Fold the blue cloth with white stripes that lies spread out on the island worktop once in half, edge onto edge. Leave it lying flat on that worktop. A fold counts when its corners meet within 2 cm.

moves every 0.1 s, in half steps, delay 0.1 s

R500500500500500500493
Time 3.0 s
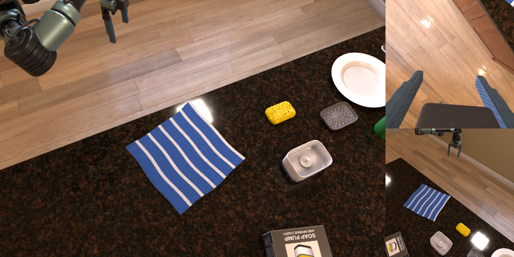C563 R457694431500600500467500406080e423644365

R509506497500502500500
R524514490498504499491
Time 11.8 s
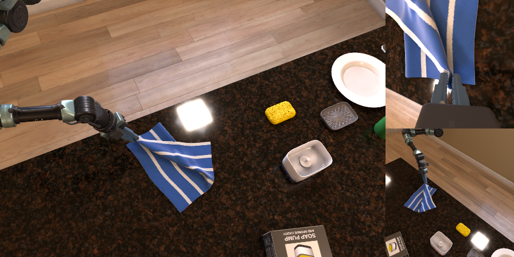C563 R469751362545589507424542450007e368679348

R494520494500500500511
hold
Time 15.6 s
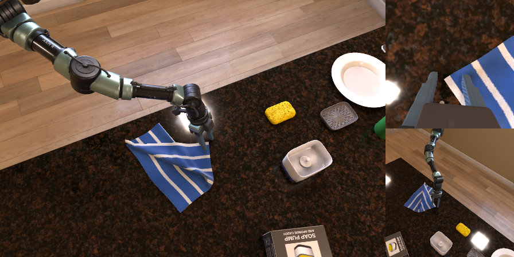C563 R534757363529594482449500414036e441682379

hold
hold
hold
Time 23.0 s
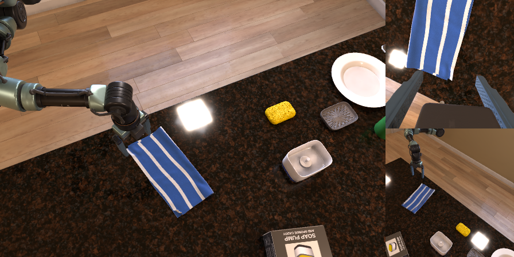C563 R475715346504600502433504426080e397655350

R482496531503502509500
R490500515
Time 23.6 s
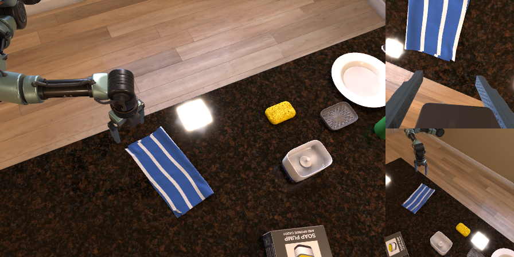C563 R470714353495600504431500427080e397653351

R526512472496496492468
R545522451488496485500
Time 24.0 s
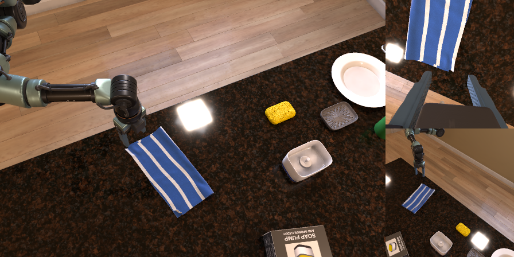C563 R476717347501600500433501426048e399655351

R562534436477490470482e494526494
R559536438478490468500e491532492
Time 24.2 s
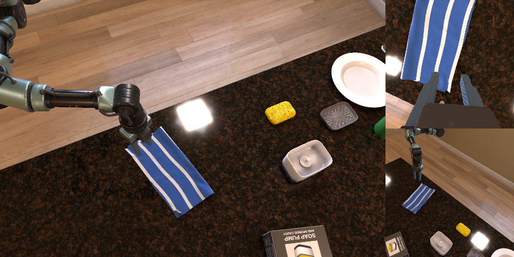C563 R483721340511599492435501424032e401657351

R557540440477490470482e490534493
R555544443477490470500e490540493
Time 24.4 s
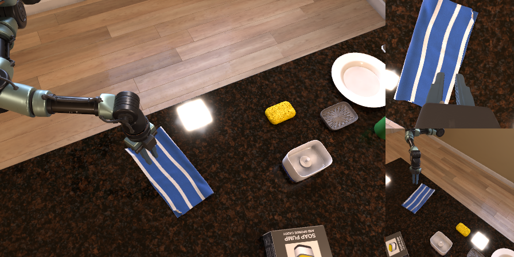C563 R489725333523596485438502421016e400661350

R555546443477492470500e496544495
R556554441477492470500e497550498
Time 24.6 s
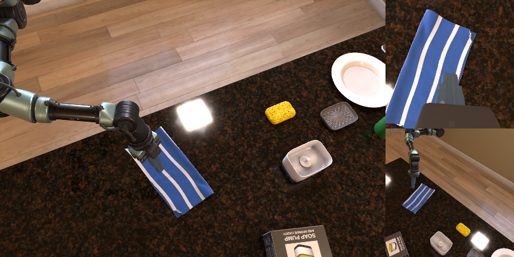C563 R495730327533592478442502419000e399665349

R556562441477490470500
R551568445482492473500
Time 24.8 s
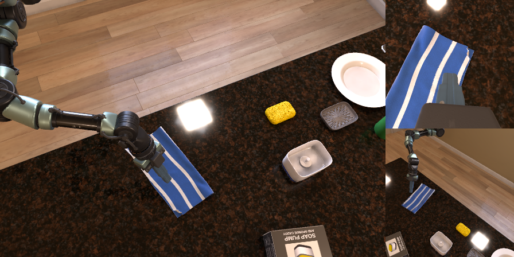C563 R503737319546584471445501416000e400674349

R543572454486494481500
R527564467491496489500
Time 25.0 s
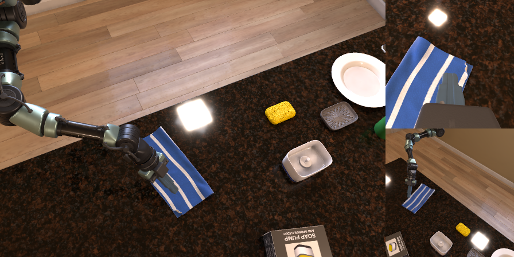C563 R508745313554578467447501415000e403681351

R513550480e519530511
R505532486e514514507
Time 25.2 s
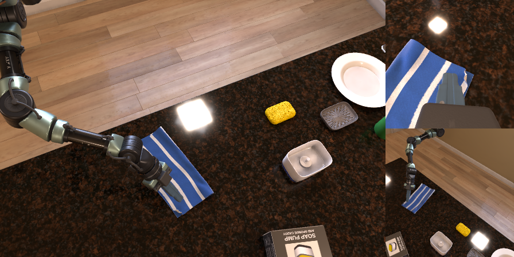C563 R510750311556575466449500414000e404684351

R501520488
R498512482
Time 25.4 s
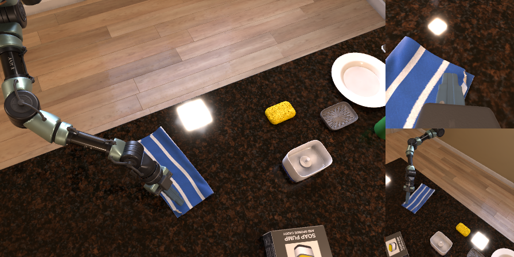C563 R511754309557575466449500414000e406685352

R498504474
R496500471
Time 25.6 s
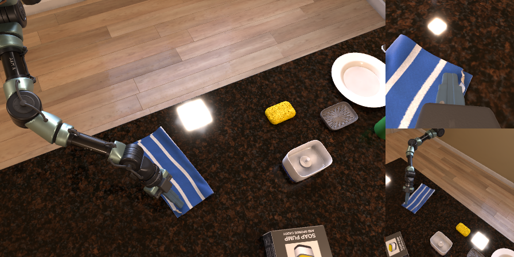C563 R511756307557575466449500414000e406686353

R495500468
R496500466
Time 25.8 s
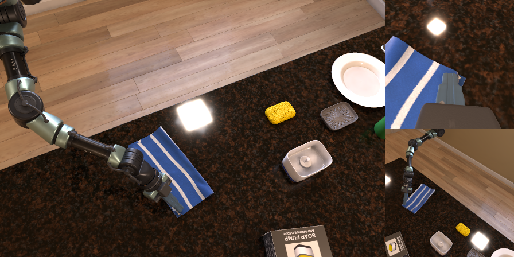C563 R510756304557575466449500414000e407687353

R496500466
R495500468
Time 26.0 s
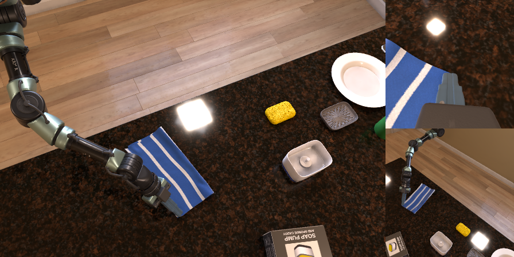C563 R510756300557575466449500414000e408688354

R496496471500500500515
R491474482
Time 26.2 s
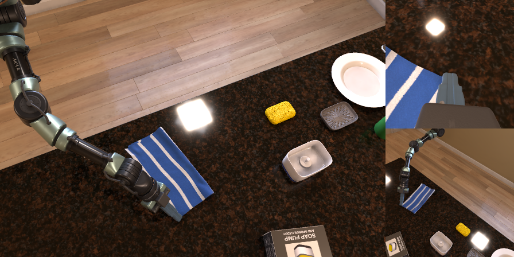C563 R509756297557575466449500414000e410689355

R487448498500502500524e473464479
R477428520506504506500e459442475
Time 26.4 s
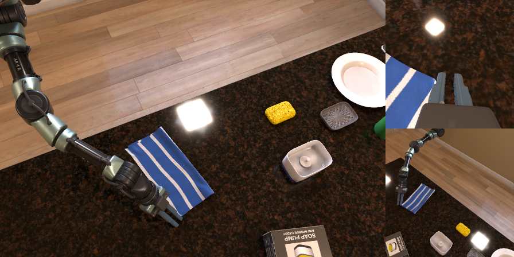C563 R509754294557575466449500414015e410688355

R465424544511504512514e456434475
R460430560514506519500
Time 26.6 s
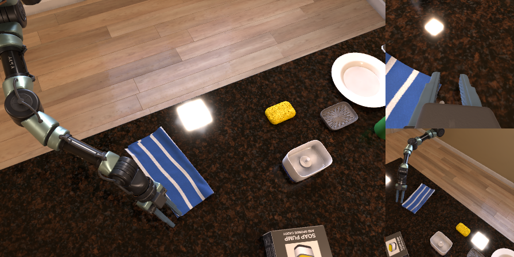C563 R505743298554577467447501415036e403678350

R454440568518506524515
R452446574521508526500
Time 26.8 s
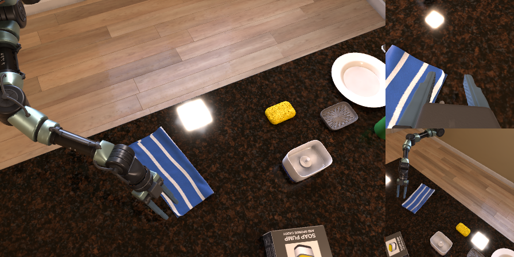C563 R502738302549581469446501416042e401674349

R453450577521508526515e494442501
R452456579521508529500
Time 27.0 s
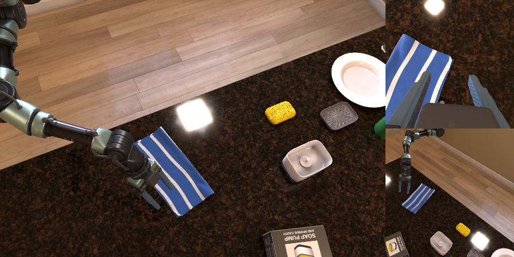C563 R495730312539589475442502418064e399665349

R451462580523508530509
R452466581523508527500
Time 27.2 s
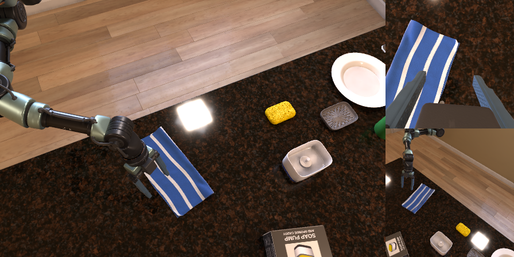C563 R490726321528594481440502420078e399660350

R449468584523508527500
R445468586521508529500e507466507
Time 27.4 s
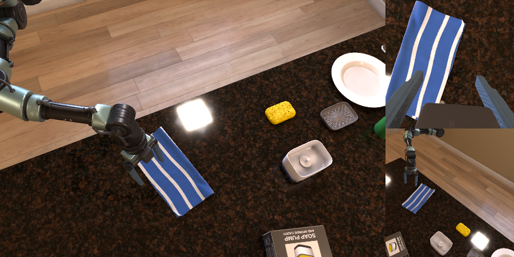C563 R486723327521597486438502422080e399659350

R446470587521508529500e504468508
R451474583518508524500e498476506
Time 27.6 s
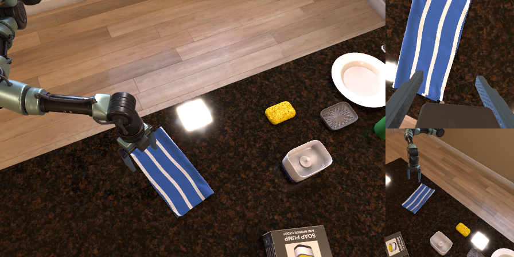C563 R480719336510599493435501424080e399655351

R456480572515506517500e493484503
R468486551511504512500
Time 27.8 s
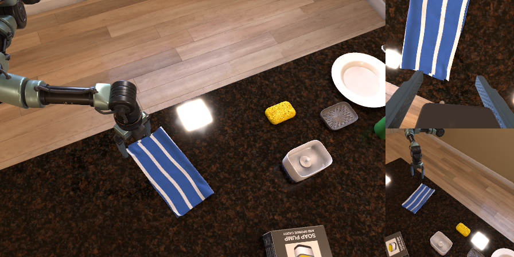C563 R475716346501600499433500426080e399652351

R480490533507502507500
R492496516
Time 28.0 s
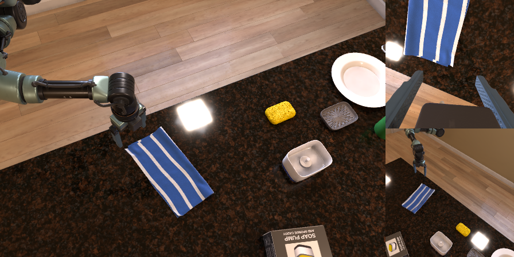C563 R470715352496600503432500427080e397651351

hold
hold
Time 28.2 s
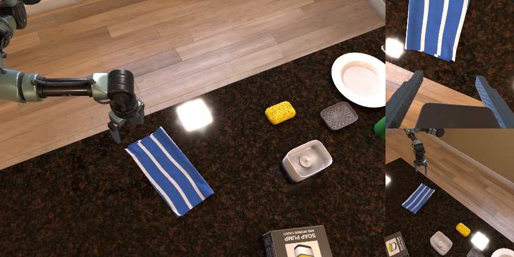C563 R470714353496600504432500427080e397651351

hold
hold
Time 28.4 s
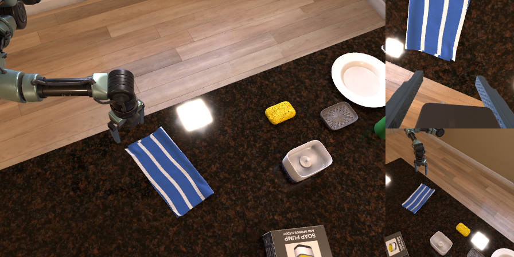C563 R470714353495600504432500427080e397651351

hold
hold
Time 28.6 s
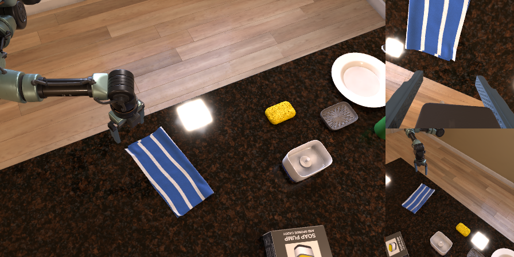C563 R470714353495600505432500427080e397651351

hold
hold
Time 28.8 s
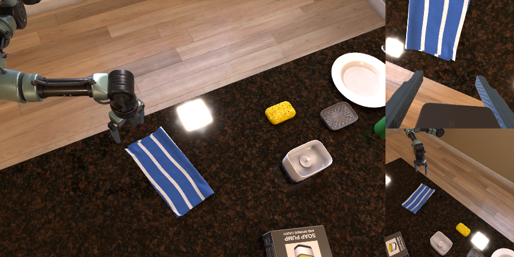C563 R470714353495600505432500427080e397651351

hold
hold
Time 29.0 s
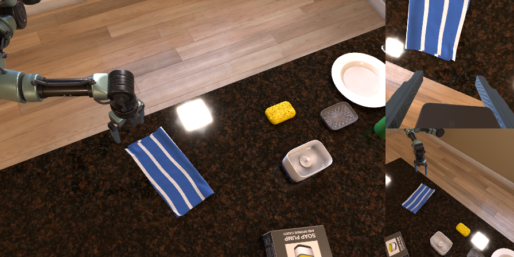C563 R470714353495600505432500427080e397651351

done
